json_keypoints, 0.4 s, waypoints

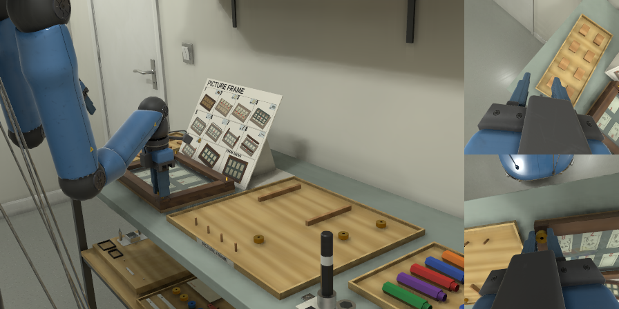R 381 -17 913, 0 0 -100, -4 100 0, 23. L 393 576 1034, 49 29 -82, 51 -86 0, 46. Base. Camera -209 -1311 1470, 51 80 -31, 83 -55 -5
{"right": {"points": [380.9, -17.1, 1032.8, 382.2, -38.5, 912.7, 380.6, 4.9, 912.8]}, "left": {"points": [334.4, 541.1, 1132.8, 409.8, 547.4, 1034.0, 376.2, 604.4, 1034.1]}, "base": [0.0, 0.0, 0.000]}

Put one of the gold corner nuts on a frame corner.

{"right": {"points": [380.9, -16.1, 1030.9, 381.8, -25.9, 910.8, 381.1, -5.5, 910.9]}, "base": [0.0, 0.1, 0.000]}
